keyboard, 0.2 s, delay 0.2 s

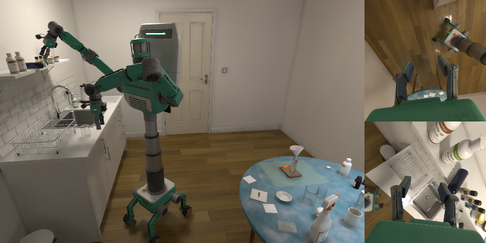R -993 154 1553, -54 83 -15, -66 -31 68, 62. L -483 501 1108, 0 100 0, -6 0 100, 56. Base. Camera 1010, -1 40 92, 100 1 0

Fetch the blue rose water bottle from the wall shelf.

R> a26 f3 w49 k5 e10 l5
